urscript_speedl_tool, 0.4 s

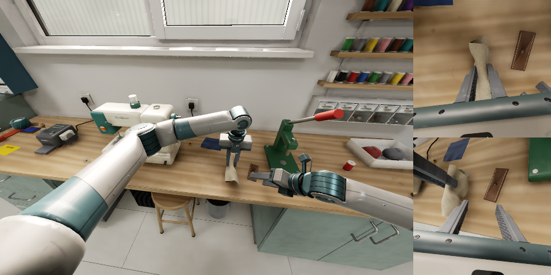R 226 523 386, -38 70 60, 84 53 -9, 64. L 117 515 472, 0 100 9, 99 1 -11, 24. Base. Camera 590, 0 61 80, 100 0 0

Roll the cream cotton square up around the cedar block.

speedl(in_tool([0.000, -0.001, 0.000, 0.00, 0.00, 0.00]), a=5) # right
rq_move(127) # right
speedl(in_tool([-0.006, -0.086, 0.063, 0.00, 0.00, 0.00]), a=5) # left
rq_move(217) # left
set_base([0.000, 0.000, 0.000])
